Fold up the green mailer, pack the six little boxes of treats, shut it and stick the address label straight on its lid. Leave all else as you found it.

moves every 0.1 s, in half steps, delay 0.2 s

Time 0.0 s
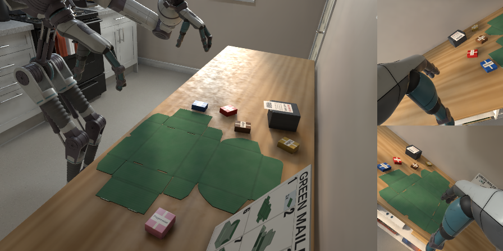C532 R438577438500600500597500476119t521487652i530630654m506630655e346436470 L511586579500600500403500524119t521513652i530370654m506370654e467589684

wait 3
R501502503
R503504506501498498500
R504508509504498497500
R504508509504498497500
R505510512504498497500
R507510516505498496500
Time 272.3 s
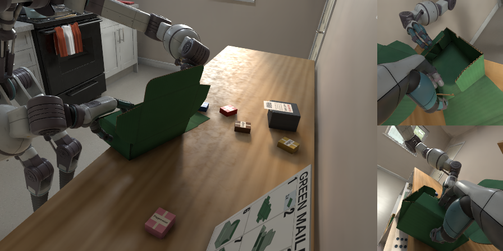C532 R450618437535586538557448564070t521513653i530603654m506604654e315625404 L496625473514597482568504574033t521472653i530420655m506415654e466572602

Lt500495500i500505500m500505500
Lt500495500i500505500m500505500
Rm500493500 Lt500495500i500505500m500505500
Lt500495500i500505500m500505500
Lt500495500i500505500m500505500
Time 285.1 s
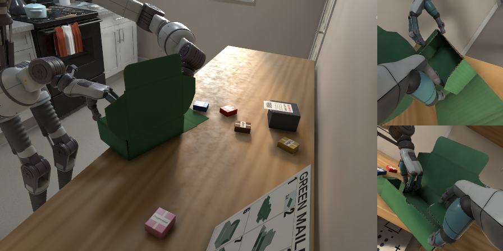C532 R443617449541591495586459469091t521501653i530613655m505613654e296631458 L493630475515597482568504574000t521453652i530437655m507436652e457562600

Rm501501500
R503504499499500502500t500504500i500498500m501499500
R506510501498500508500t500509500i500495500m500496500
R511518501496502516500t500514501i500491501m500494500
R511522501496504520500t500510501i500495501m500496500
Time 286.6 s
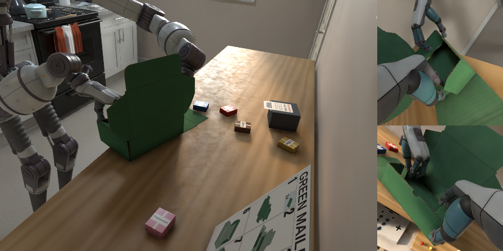C532 R444624449521597488591476467076t522510653i529605655m506607654e309632456 L493630475515597482568504574000t521453652i530437655m507436652e457562600

R482502495504476505500t500491500i500509500m500508500
R479502493504470505500m500507500e473478426
R478500490504466505500m500505501
R482500488506466506500
R487500486504466505500
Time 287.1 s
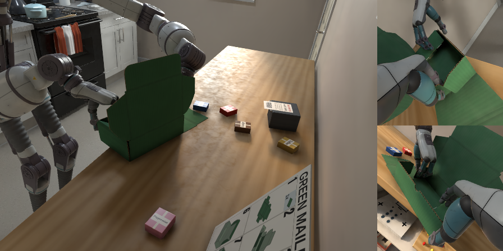C532 R440624448519598494597480488095t522501653i530615655m506618654e303627441 L493630475515597482568504574000t521453652i530437655m507436652e457562600

R493500484504466505500m500498500
R496500482504466505500m500497500
R500498479504466505500m500496499
R503500479504468505500
R504500477504470502500m500496500
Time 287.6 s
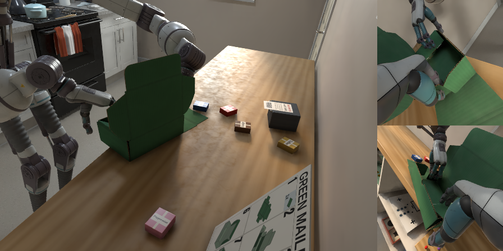C532 R437623445516599501597484519096t522500653i530615655m506618655e301618421 L493630475515597482568504574000t521453652i530437655m507436652e457562601

R504500484502480501500
R502500492m499497500
hold
Rm499498500
R501502498502500501500t500501500i500499500m500499500
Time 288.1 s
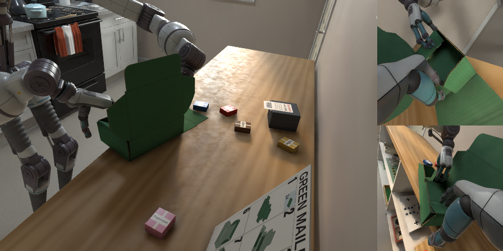C532 R438623442515599504593484533095t522500653i530615655m506616654e302613414 L493630475515597482568504574000t521453652i530437655m507436652e457562601

R505500491501490503500t500505500i500495500
R509500487500478504500t500508500i500492500
R515500485498472504500t500510500i500490500
R517502486499472502500t500511500i500490500
R517500489501474503500t500511500i500501500e534484480 Lm500509496
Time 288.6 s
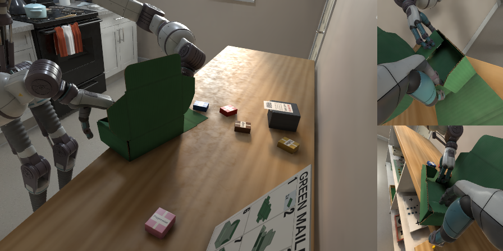C532 R439623440513599506588486545083t522508653i530607655m506616654e305609408 L493630475515597482568504574000t521453652i530437655m507436652e457562600

R517500489500476504500t500510500i500503500
R516500491499476502500t500509500i500503500
R516502493499478502500t500497500i500499500
R516504495500482500500t500500499i500495500m500497500
R515504497500486500500
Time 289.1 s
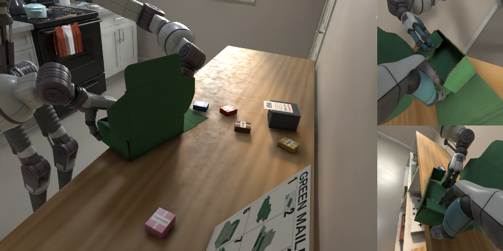C532 R443623438510599508576488564070t522521653i530608655m506615654e314605403 L493630475515597482568504574000t521453652i530437655m507436652e457562600

R514504499499488502500t500503500i500495500m500497500
R513504501498490504500t500503500i500496500m500497500
R511506501497492505500t500503500i500496500m500497500
R508506502495496504500t500503500i500497500m500497500
R506502501496498503500t500503500i500497500m500497500
